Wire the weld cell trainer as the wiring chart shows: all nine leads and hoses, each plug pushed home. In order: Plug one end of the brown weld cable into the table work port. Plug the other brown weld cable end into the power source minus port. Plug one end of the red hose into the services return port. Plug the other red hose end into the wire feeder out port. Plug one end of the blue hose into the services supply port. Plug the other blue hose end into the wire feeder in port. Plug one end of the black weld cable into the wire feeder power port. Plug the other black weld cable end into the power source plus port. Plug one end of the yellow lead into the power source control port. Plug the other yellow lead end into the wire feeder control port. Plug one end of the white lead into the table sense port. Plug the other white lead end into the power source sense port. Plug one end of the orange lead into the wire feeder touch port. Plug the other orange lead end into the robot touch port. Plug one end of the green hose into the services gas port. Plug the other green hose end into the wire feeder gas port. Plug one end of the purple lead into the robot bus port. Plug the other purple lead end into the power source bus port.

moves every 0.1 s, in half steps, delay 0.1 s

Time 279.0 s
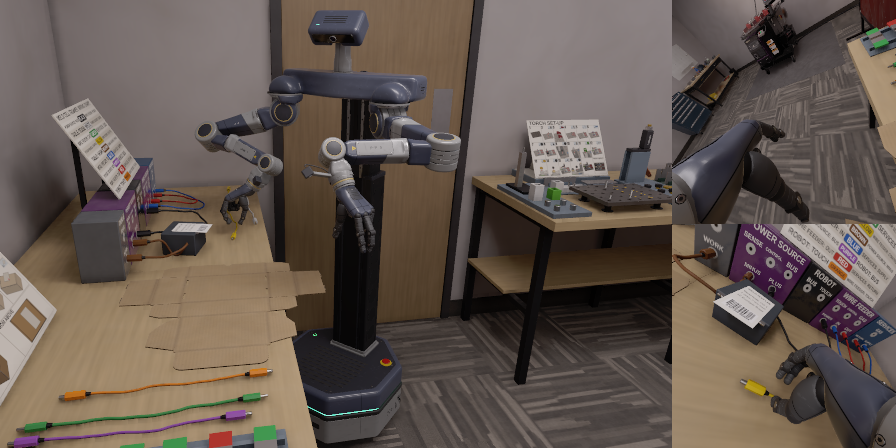C521 R412656663493600493400493501024t515527625i524567625m506567626r490540566l478539559e384591712 L511625545495600495434500575096t515512623i524396625m506394625r490460566l479461559e573574583

hold
R500506491501502502500
R500516482501504502500
R499524478500504500500
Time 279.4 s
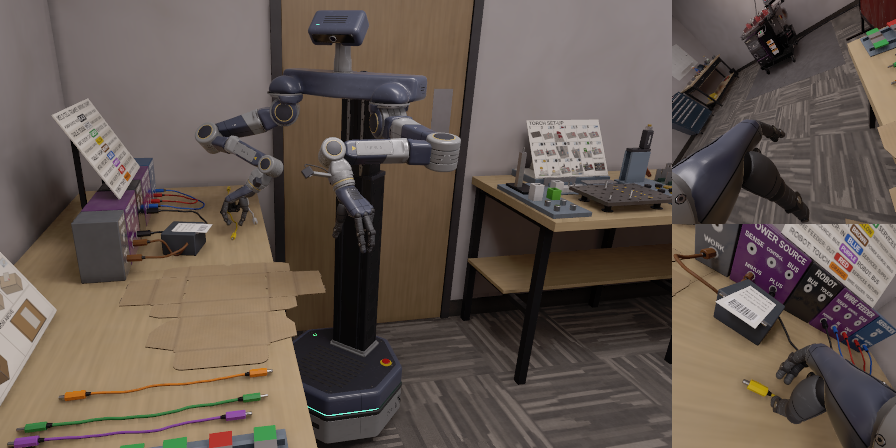C521 R412657661492599493400493502024t515527625i524567625m506567626r490540566l478539559e384592711 L511625546495600495434500575096t515512623i524396625m506394625r490460566l479461559e573574583

R498528481500504500500e506514480
R499530489
R500530496
R500524500
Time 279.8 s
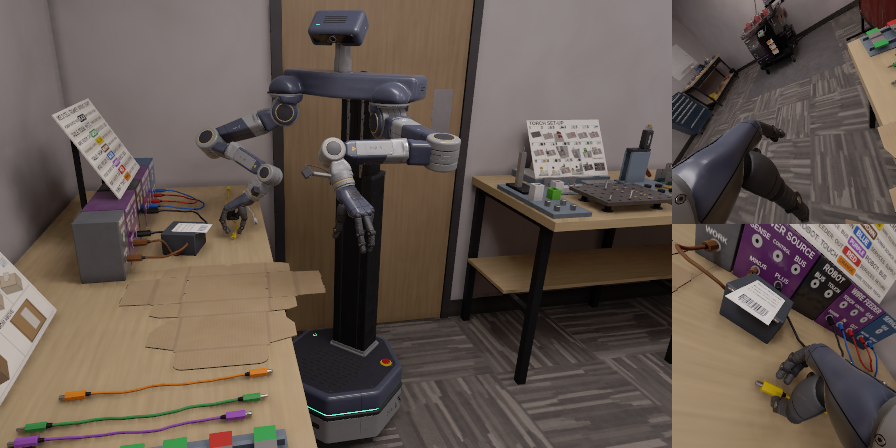C521 R412664658492600494400493504024t515527625i524567625m506567626r490540566l478539559e385596707 L511625545495600495434500575096t515512623i524396625m506394625r490460566l479461559e573574583

R501518502
R501510502
Rt500504500i500496500m500495500
R499506503t500504500
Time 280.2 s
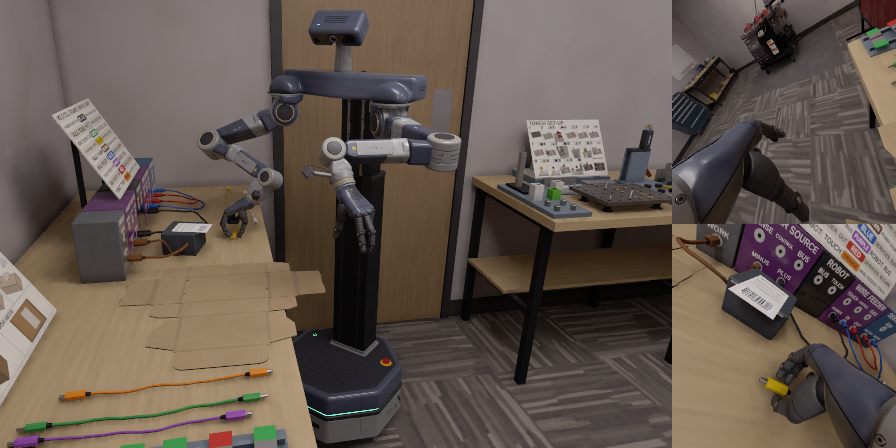C521 R412666658492599493400493504023t515529624i524566625m506567626r490540566l478539559e386597707 L512625546495600495434500575096t515512623i524396625m506394625r490460566l479461559e573574583

Ri500495500m500494500
Rt500504500i500495500m500494500
Rt500505500i500495500m500494500
Rt500501500i500495500m500499499
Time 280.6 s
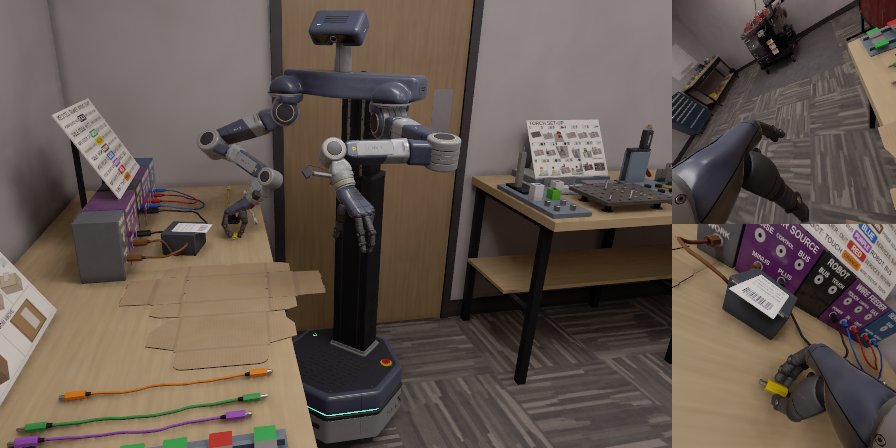C521 R412666657493600493400493504015t515530625i524560625m506560626r490540566l478539559e386597707 L512625545495600495434500575096t515512623i524396625m506394625r490460566l479461559e573574583

Ri500495500
Rt500503499i500499500m500497499
Rt501511497i499497498m500493498r500500499l501500499
Rt502519495i498494497m500491497r500500497l501500497
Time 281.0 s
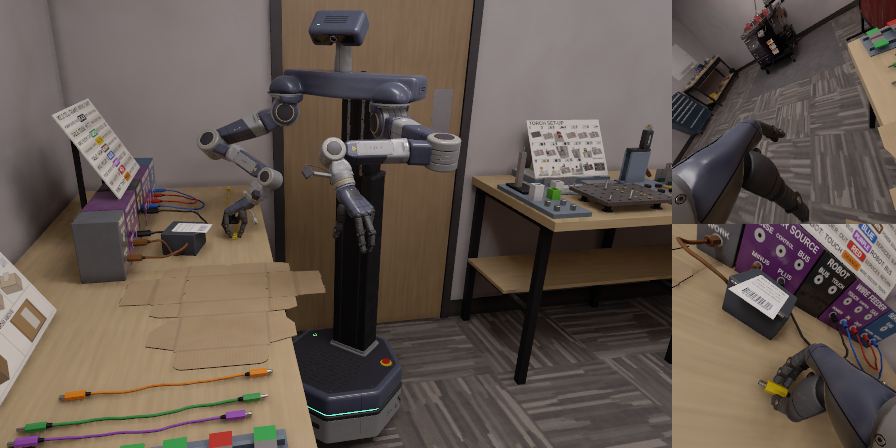C521 R412666657493600493400493504013t515530625i524557626m506559626r490540566l478539559e386597707 L512625545495600495434500575096t515512623i524396625m506394625r490460566l479461559e573574583

Rt502524492i498491496m500490495
Rt502523493i498492497r500500497l501500497
Rr500500497
Rr500500497l501501498
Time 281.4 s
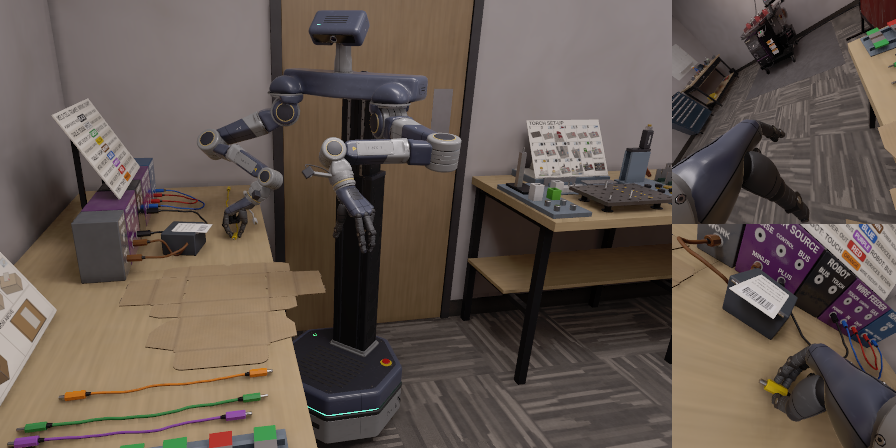C521 R412666657493600493400493504010t515532625i524557625m507558625r490540562l479539556e386597707 L512625545495600495434500575096t515512623i524396625m506394625r490460566l479461559e573574583

Rr500500497l500500498
hold
Rr500501497l500500498
R496502502
R496492500
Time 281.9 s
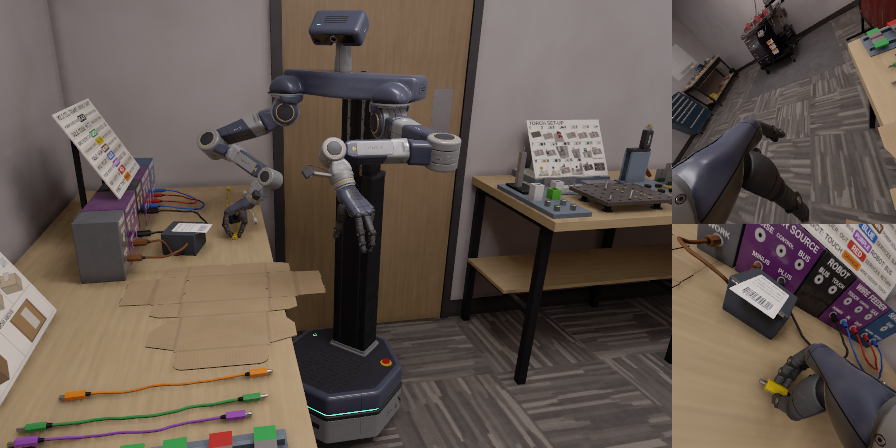C521 R412666657493600493400493504010t515532625i523557625m507558625r490540558l479540553e386597707 L512625545495600495434500575096t515512623i524396625m506394625r490460566l479461559e573574583

R496476495501502502500r499501499l500501499
R493454490499510498500e495490498
R486436484499518494500e495488503
R474418477499532489500r500501499l500501499e496490502
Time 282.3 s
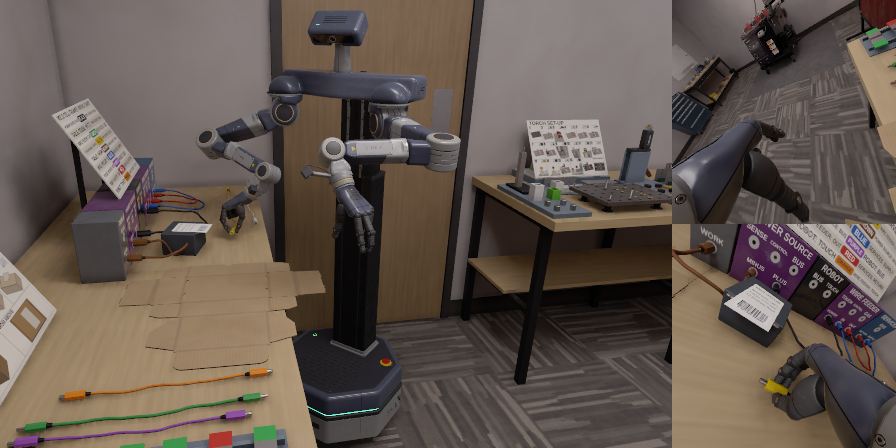C521 R411659655494600494401494509010t515532625i523557625m507558625r490541557l479541552e386596707 L511625545495600495434500575096t515512623i524396625m506394625r490460566l479461559e573574583

R462408471497546484500e489472490
R451410466493556481500e478442477
R441420459492564477500e476426476
R434442454486570475500e481424482
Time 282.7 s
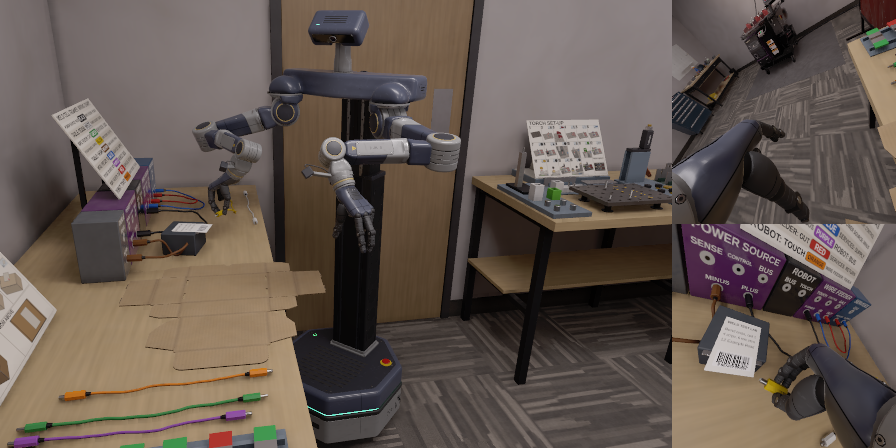C521 R402640648504600491411507545010t515532625i523557625m507558625r490542556l478541551e383589705 L511625545495600495434500575096t515512623i524396625m506394625r490460566l479461559e573574583

R430464449483572477500e485424487
R425484449480574481500e490436489
R423500450477574484500e498480490
R431514457479564488500e502512490
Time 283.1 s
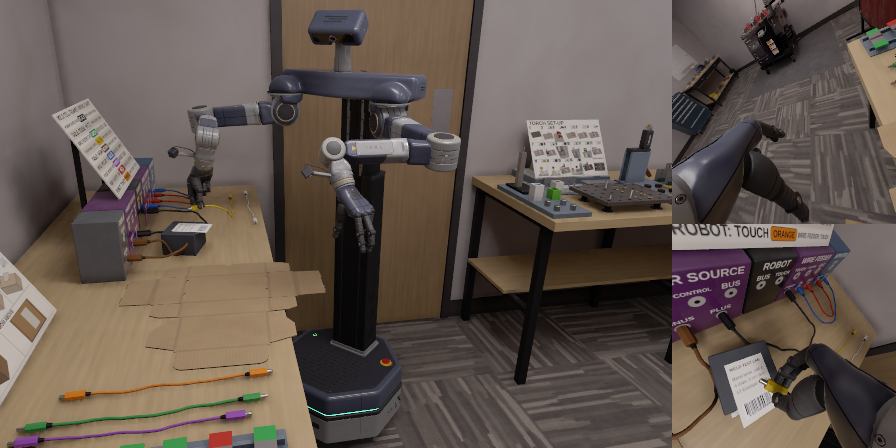C521 R386634636510596473451528582010t515532625i523557625m507558625r490542556l478541551e379574702 L511625545495600495434500575096t515512623i524396625m506394625r490460566l479461559e573573583

R444520469481552491500
R462520480487536495500
R477518493493520499500
R490510498496510500500
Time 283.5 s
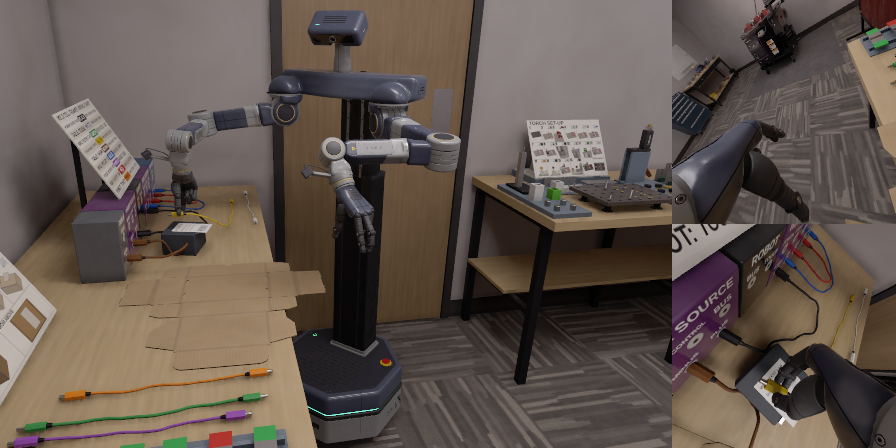C521 R374638629504592460484540590010t515532625i523557625m507558625r490542556l478541551e380577700 L511625545495600495434500575096t515512623i524396625m506394625r490460566l479461559e573574583

R496504500496504500500
R499502503498502501500
R501500502
hold
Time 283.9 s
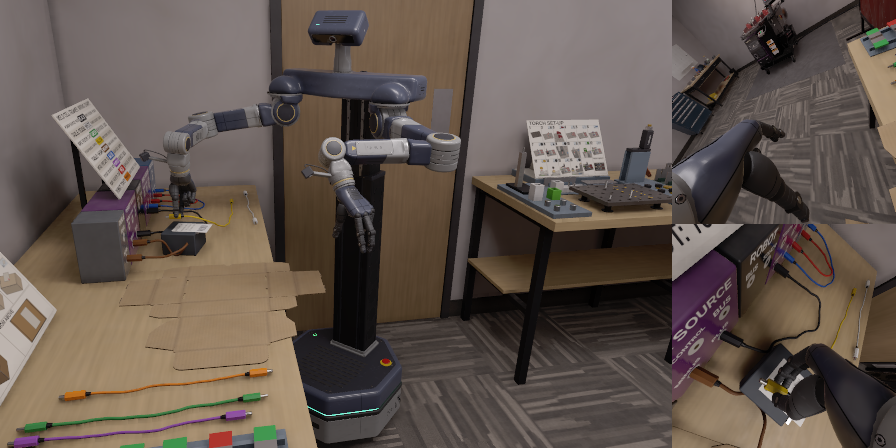C521 R373639628502591458487542590010t515532625i523557625m507558625r490542556l478541551e380579701 L511625546495600495434500575096t515512623i524396625m506394625r490460566l479461559e573574583

R501498502
hold
hold
R487500500
R471500496500498500500
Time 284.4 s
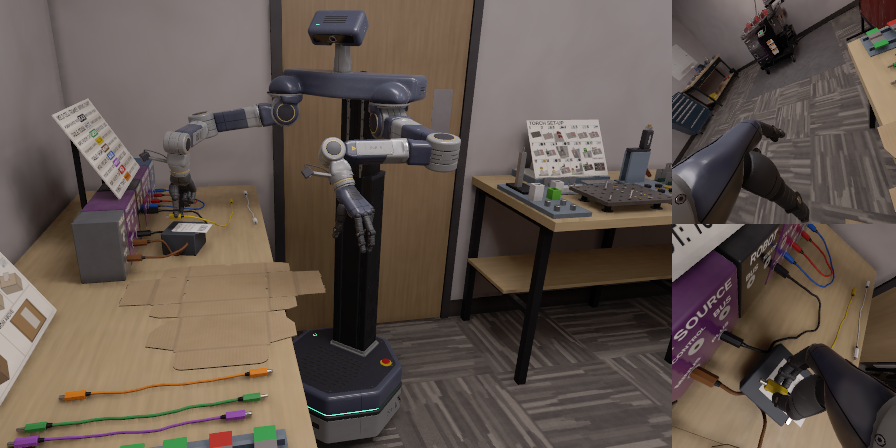C521 R373639628502591458486542590010t515532625i523557625m507558625r490542556l478541551e380579701 L511625546495600495434500575096t515512623i524396625m506394625r490460566l479461559e573574583

R456498492498496501500
R447498490499496503500
R442500490
R443500491499498503500e501488479
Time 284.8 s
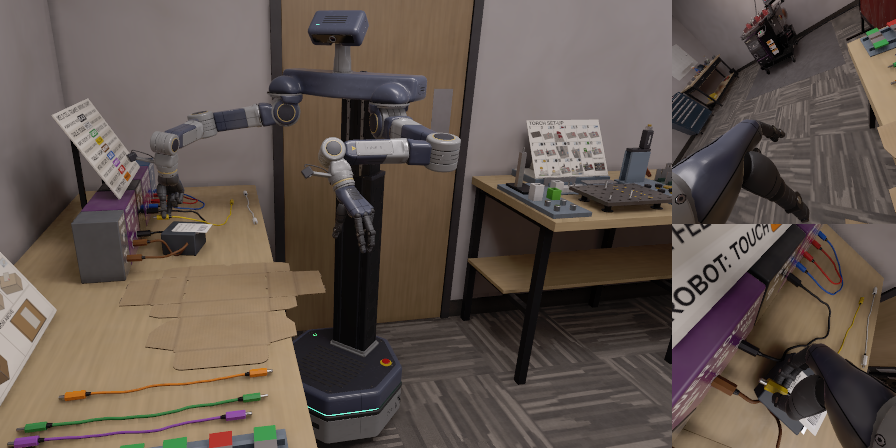C521 R362639626503591458484542589010t515532625i523557625m507558625r490542556l478541551e380578699 L511625546495600495434500575096t515512623i524396625m506394625r490460566l479461559e573574583

R452498492499496503500
R466498494
R484498499
R496498502
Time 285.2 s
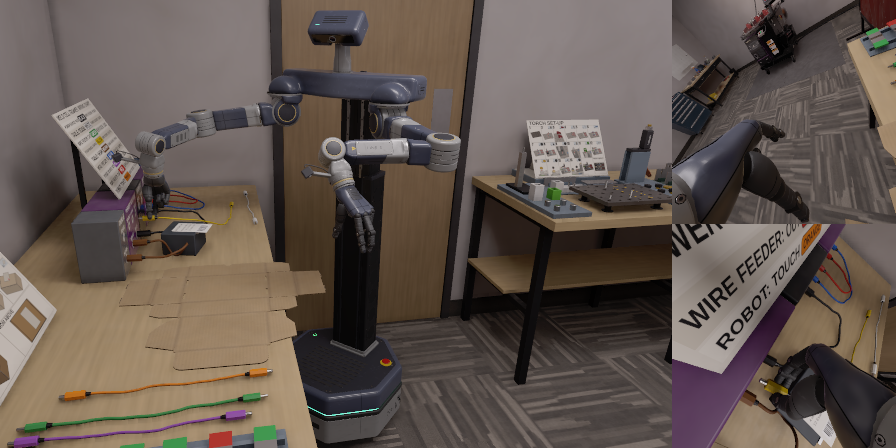C521 R353639624503591458482542589010t515533625i523557625m507558625r490542556l478541551e381576694 L511625545495600495434500575096t515512623i524396625m506394625r490460566l479461559e573574583

hold
hold
R490498498500502500500
R479498497501504497500
R481498498
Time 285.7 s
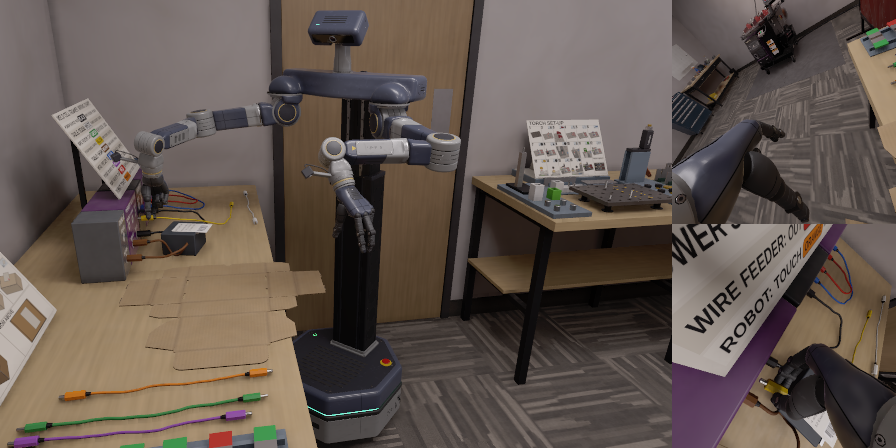C521 R352639624503591458483542589010t515533625i523557625m507558625r490542556l478541551e381576693 L511625546495600495434500575096t515512623i524396625m506394625r490460566l479461559e573574583

R488498499
R493498499
R494498501
R496498502498500501500
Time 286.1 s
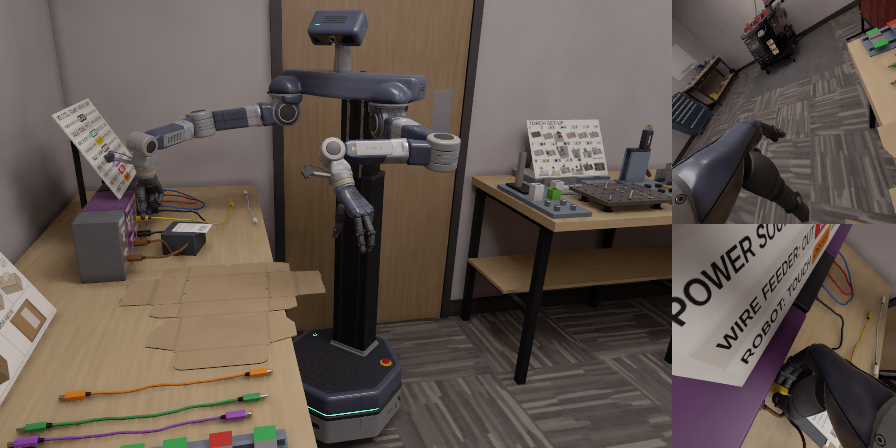C521 R348639623503591458484542590010t515533625i523558625m507558625r490542556l478541551e381576691 L511625545495600495434500575096t515512623i524396625m506394625r490460566l479461559e573574583

hold
hold
R496500500t503529488i498487495m498486494r500501500
R493498499t504532485i498486494m498484493
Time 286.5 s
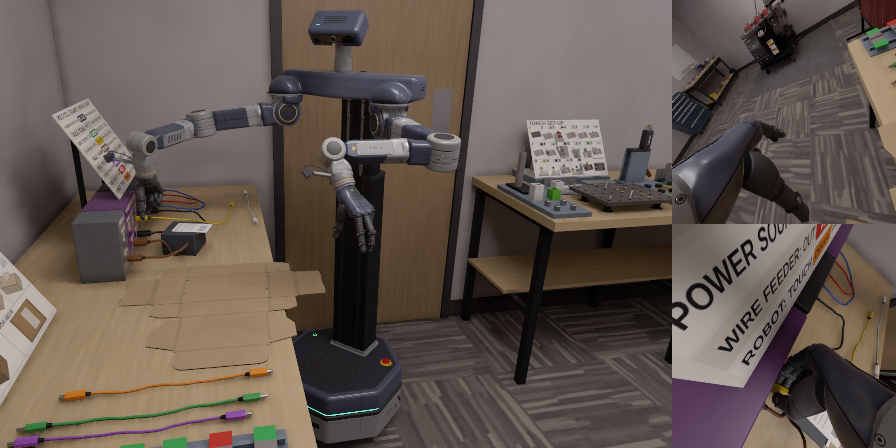C521 R348639623503591458484542589010t515533625i523558625m507558625r490542556l478541551e381576691 L512625546495600495434500575096t515512623i524396625m506394625r490460566l479461559e573574583

R490496498
R489494496
R489498496i497485494
R485500496t504530486
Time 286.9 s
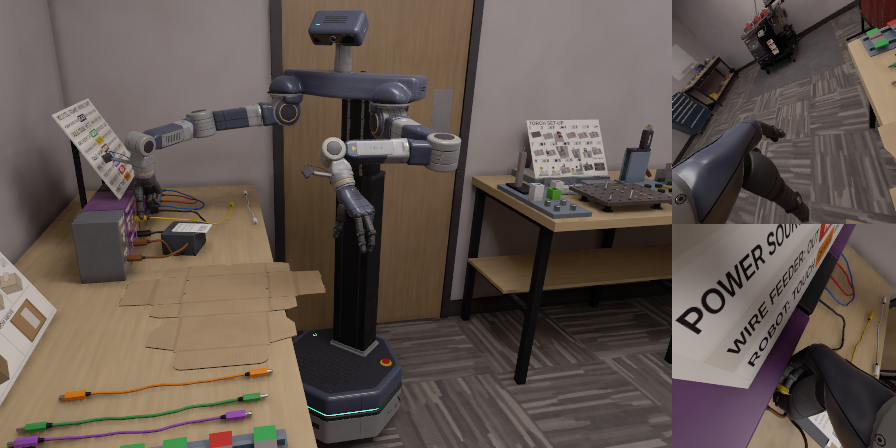C521 R347639622504591458484542589009t515534624i524558625m505559626r490543556l478541551e382576689 L512625546495600495434500575096t515512623i524396625m506394625r490460566l479461559e573574583

R483500497
R479498499
R479496499
R482496500
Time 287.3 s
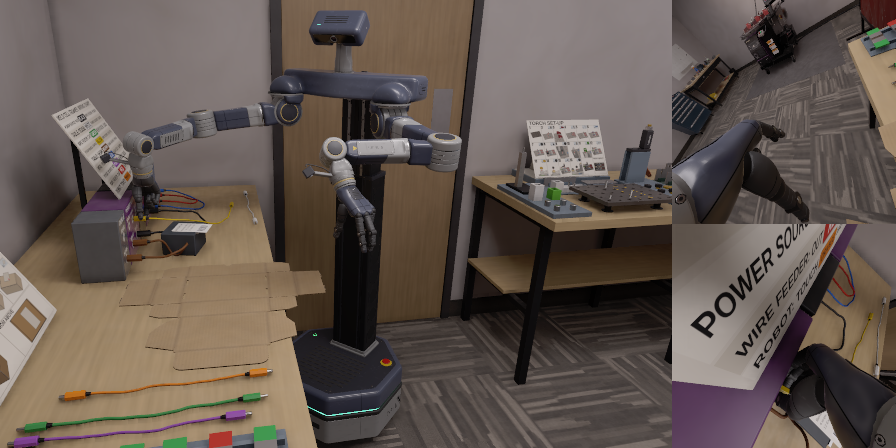C521 R346639622504591458484542589009t513534624i525558625m505559626r490543556l478541551e382576688 L512625546495600495434500575096t515512623i524396625m506394625r490460566l479461559e573574583

R484496499
R486496498
R487498495t508530487i496484493m500483491
hold
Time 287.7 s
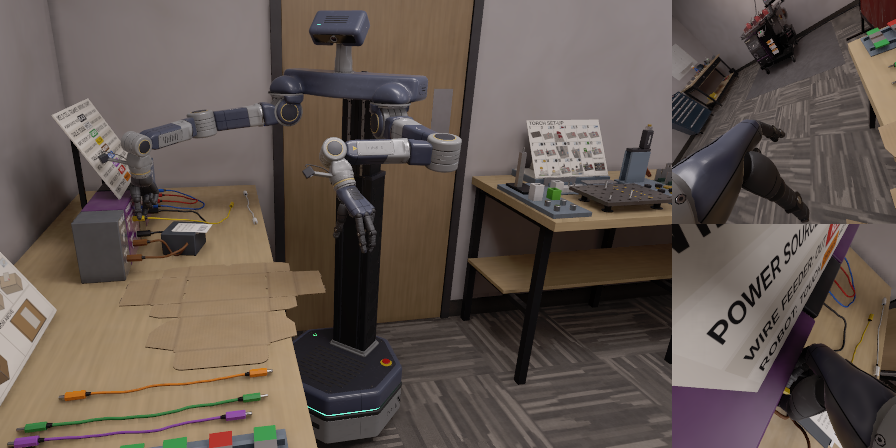C521 R345639622504591458484542589009t512535624i525559626m505559627r490543556l478541551e382576687 L512625546495600495434500575096t515512623i524396625m506394625r490460566l479461559e573574583

R493498499t506530486m500482490
R500498504
hold
R497498504
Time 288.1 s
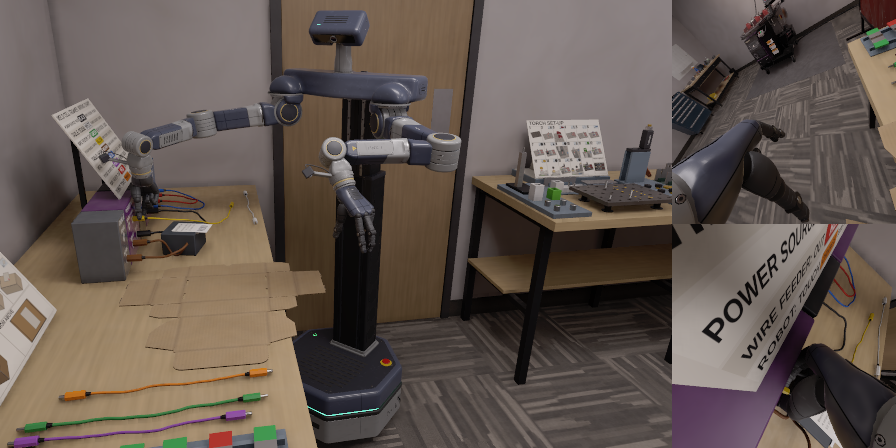C521 R345639622504591458484542589009t513534624i524559625m509559626r490543556l478541551e382576688 L512625545495600495434500575096t515512623i524396625m506394625r490460566l479461559e573574583

hold
hold
R502498504
R504498503t504524491i498488496m496486494
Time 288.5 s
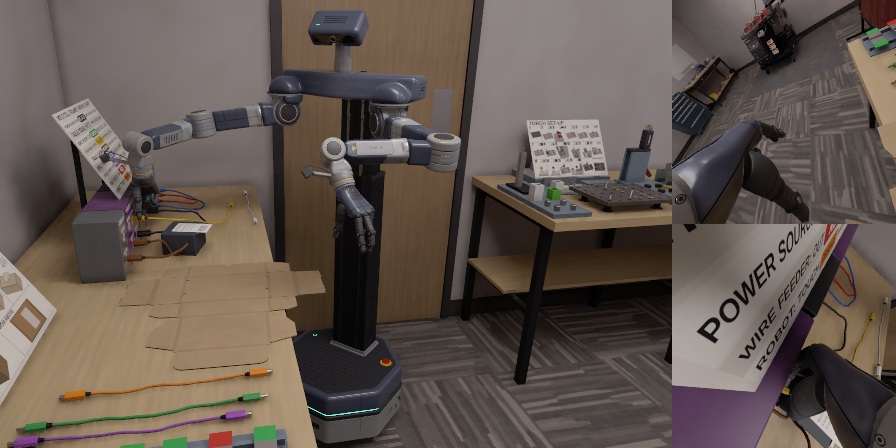C521 R345639622504591458484542589009t513534624i524558625m510559626r490543556l478541551e382576689 L512625546495600495434500575096t515512623i524396625m506394625r490460566l479461559e573574583

R504498503t501508498i499496499m498495498
Rt500499500i500501500m501501500
Rt500498500i500502500m501502500
R504498503t500498499i500503499m501503499
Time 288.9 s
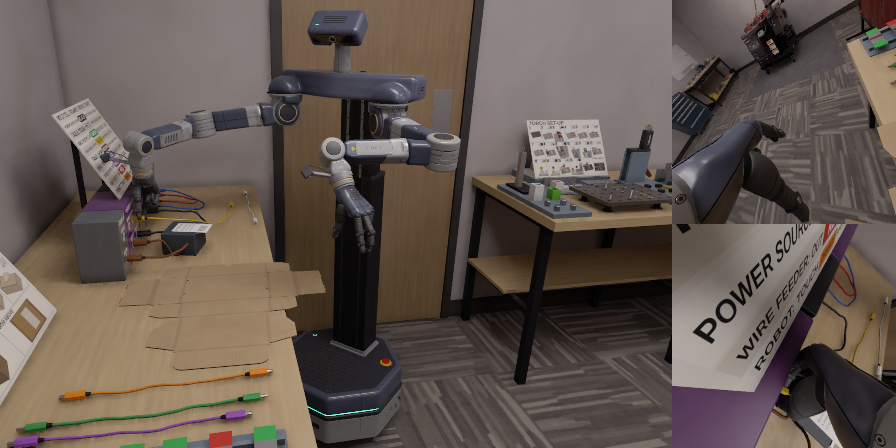C521 R345639622503591458484542589012t514533624i524559626m509560626r490543556l478541551e382576689 L511625545495600495434500575096t515512623i524396625m506394625r490460566l479461559e573574583

Rt500497499i500504499m501504499
Rt500495500i499506500m499506499r500499502l500500503
Rt501497501i499504501m498504500r500498506l500499503
Rm497502500r500499504l501498506
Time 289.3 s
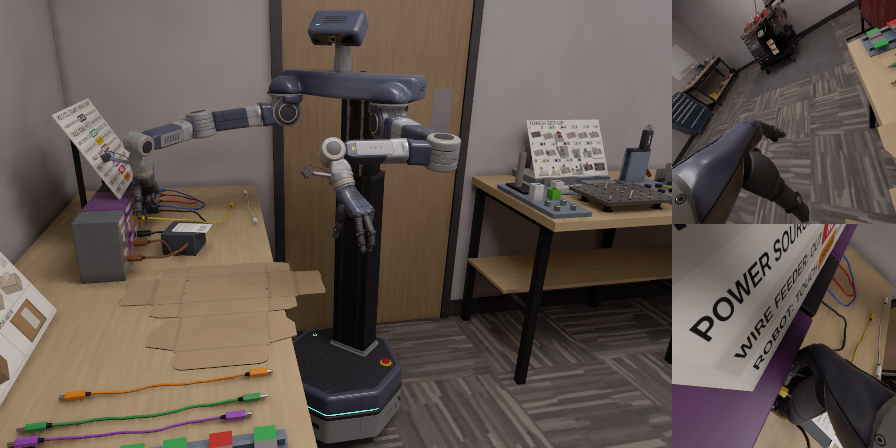C521 R346639622503591458484542589020t514529624i524564625m510565625r490543557l478541551e382576689 L511625546495600495434500575096t515512623i524396625m506394625r490460566l479461559e573574583

Rl500499504
R502496504r500500502
R503486507l500500502
R506474513r500500502e495484509
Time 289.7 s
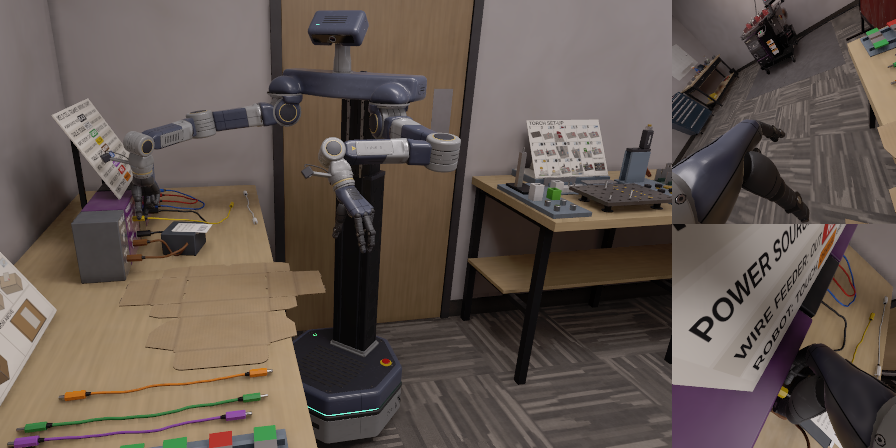C521 R346639622503591458484542589024t515527625i523566626m507567625r490541561l478540557e382576690 L511625545495600495434500575096t515512623i524396625m506394625r490460566l479461559e573574583

R519466518502498504500r500500502e492478517
R538460520503496507500r500500502l501500501
R567460515504494514500
R587464512504494518500r500499501
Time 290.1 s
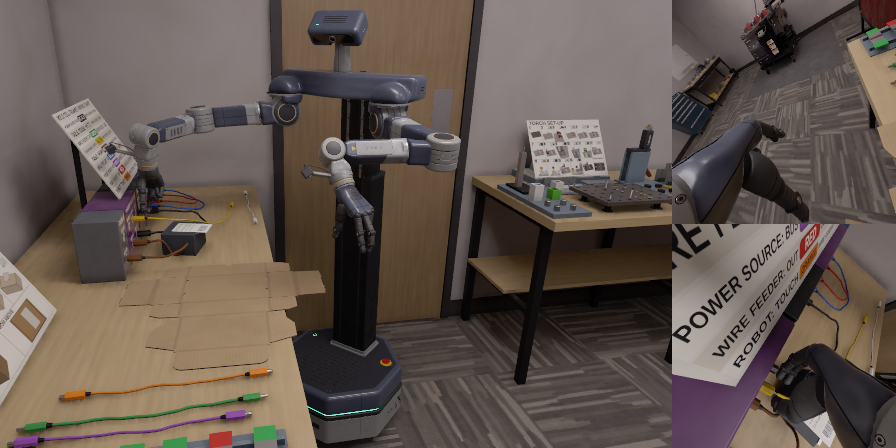C521 R350632625501591459481541590024t515527625i523566626m507567625r490541564l478540559e380572695 L511625546495600495434500575096t515512623i524396625m506394625r490460566l479461559e573574583

R579472509504494518500r500499501e498488510
R560482505504494514500r500499501e499484498
R537490503r500500501e500492491
R519494502501498502500
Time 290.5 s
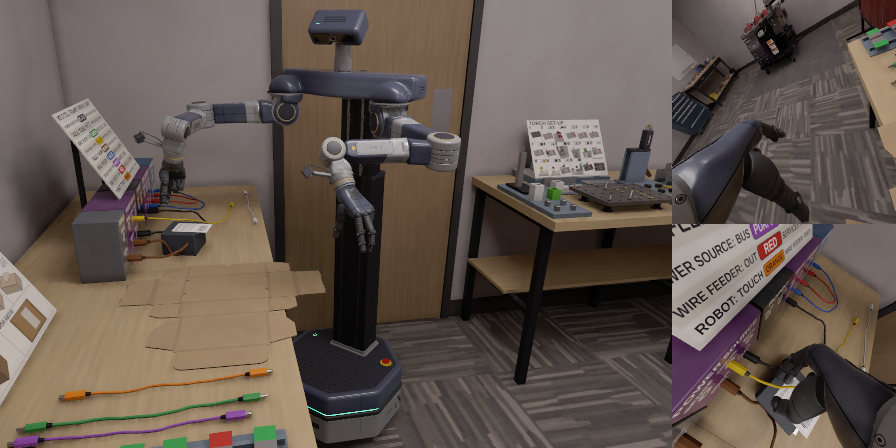C521 R366626627491592461472535589024t515527625i523566626m507567625r490540566l479540559e379569698 L512625546495600495434500575096t515512623i524396625m506394625r490460566l479461559e573574583

R507496501
hold
R503498501500500500500
hold
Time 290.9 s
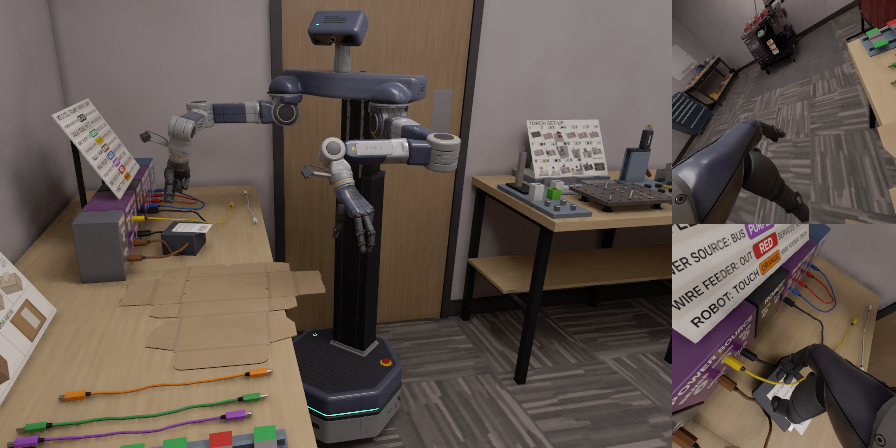C521 R368625627490592462471534589024t515527625i523566626m507567625r490540566l479540559e379569698 L511625545495600495434500575096t515512623i524396625m506394625r490460566l479461559e573574583

hold
R501500502
R502500504500498500500 L498500505t500492502i500504501m500504500
R506500513503482501500 L484502518499508498500t500484502i500512501m500512500
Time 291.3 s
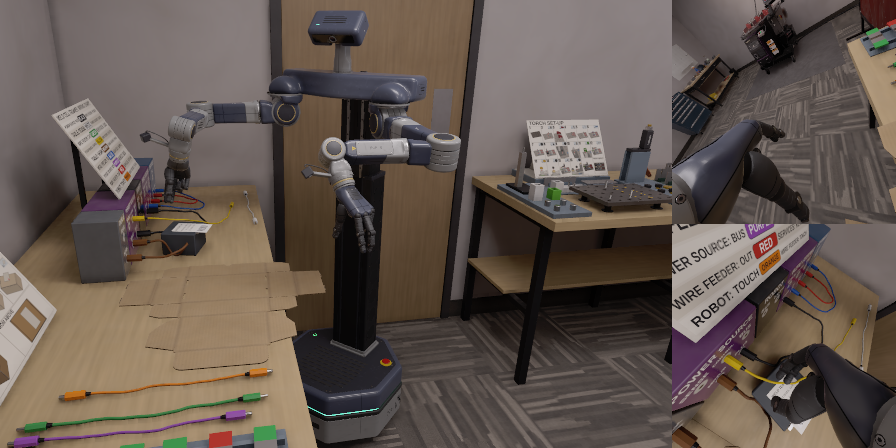C521 R368626627490592462471534589024t515527625i523566626m507567625r490540566l479540559e379569698 L511625546495600495434500575096t515512623i524396625m506394626r490460566l479461559e573574583

R511500524505464502500i500501500 L468504535497516499500i500510500
R517500532507446506500e497484541 L449508552495524498500i500506499m500511500e473504489
R520500539508432507500t500499500e498478552 L437510565495528498500t500496500i500507499m500512500e457502485
R522500543511422508500e499480564 L433510569495530498500t500500498i500510500m500512500e450504483
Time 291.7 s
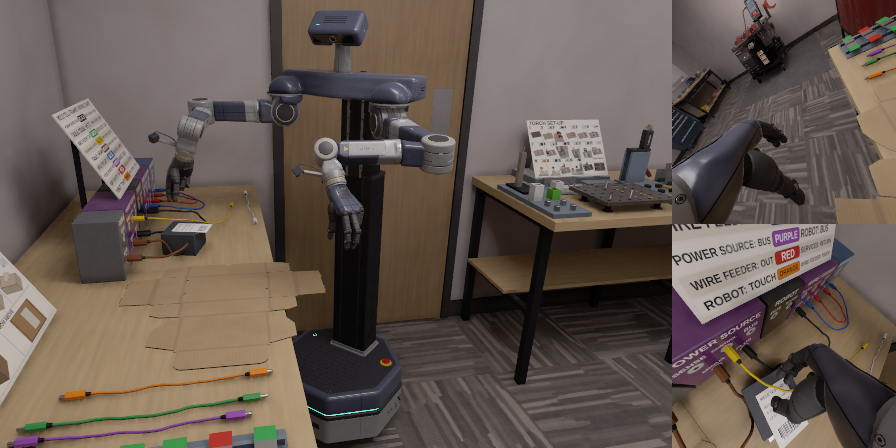C521 R371626632500593464443529577024t515527625i523567626m507567625r490540566l479540559e379567704 L503627554496600493446503584072t515495627i523408626m506408626r490460566l479461559e569575582

R525500544509418509500m500501500e505480573 L436512565496530497500t500499498i500511500m500512500e447506485
R527500545508418512500e510480582 L446508554496526497500t500492499i500511500m500512500
R527500545506416513500t500499500i500501500e516480592 L460506543497520499500t500490500i500511500m500512500
R529500544503416512500e525482601 L481502525498512501500t500489500i500512500m500511500
